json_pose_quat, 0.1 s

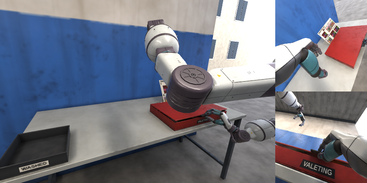R 504 76 907, 89 46 -8, 9 1 100, 4, tips 22 46 154, 30 71 154, 6 71 154. L 617 490 1272, -1 -1 -100, -82 58 0, 76, tips 21 -10 153, 30 -106 155, 6 -106 155. Base. Camera -117 974 1361, 87 -40 -28, -41 -91 2
{"right": {"position": [0.504, 0.076, 0.907], "rotation": [0.342, 0.395, 0.621, 0.584], "gripper": 0.004, "thumb": [0.022, 0.046, 0.154], "index": [0.030, 0.071, 0.154], "middle": [0.006, 0.071, 0.154]}, "left": {"position": [0.617, 0.490, 1.272], "rotation": [0.004, 0.461, -0.888, 0.002], "gripper": 0.076, "thumb": [0.021, -0.010, 0.153], "index": [0.030, -0.106, 0.155], "middle": [0.006, -0.106, 0.155]}, "base": [0.000, 0.000, 0.000]}

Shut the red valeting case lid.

{"right": {"position": [0.506, 0.076, 0.902], "rotation": [0.344, 0.394, 0.619, 0.587], "gripper": 0.000, "thumb": [0.022, 0.056, 0.150], "index": [0.030, 0.070, 0.154], "middle": [0.006, 0.066, 0.153]}, "left": {"position": [0.617, 0.489, 1.272], "gripper": 0.077, "thumb": [0.021, -0.009, 0.153], "index": [0.030, -0.107, 0.155], "middle": [0.006, -0.107, 0.155]}}
